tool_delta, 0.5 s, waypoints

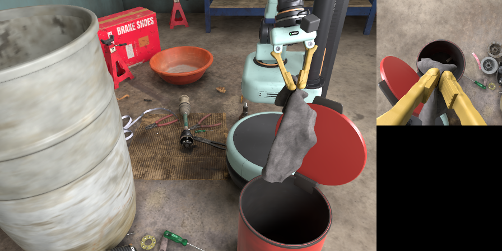R 208 340 565, 7 89 -46, -99 13 10, 2. Camera 1041, -5 61 79, 100 8 0

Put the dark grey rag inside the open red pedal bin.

R497485578507489498498
